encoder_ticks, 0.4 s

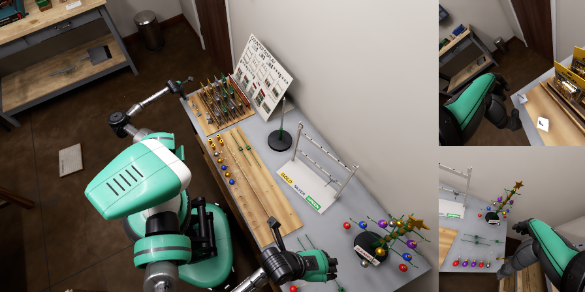R joints -2 128 36 95 114 -71 27, 506 -309 433, 0 0 -100, 100 0 0, 96, tips 15 -12 123, 21 106 124, 4 106 125, -13 107 122, -28 104 102. L joints 106 142 -102 108 47 -67 81, 112 740 81, 13 3 -99, 23 -97 0, 29, tips 16 -16 108, 16 -76 108, 6 -43 74, -10 -40 66, -21 -39 60. Torso joints 225. Base. Camera 354 -392 1301, -5 51 -86, 98 -12 -13
2024,3501,2457,3128,3346,1236,2352,96,15,-12,123,21,106,124,4,106,125,-13,107,122,-28,104,102,3253,3668,885,3271,2585,1284,2969,29,16,-16,108,16,-76,108,6,-43,74,-10,-40,66,-21,-39,60,225,0,0,2048

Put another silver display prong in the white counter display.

2024,3500,2456,3129,3345,1237,2352,96,15,-12,123,21,106,124,4,106,125,-13,107,122,-28,104,102,3269,3649,810,3221,2539,1338,3077,21,17,-22,107,17,-69,108,6,-44,74,-10,-40,67,-21,-38,60,225,0,0,2048
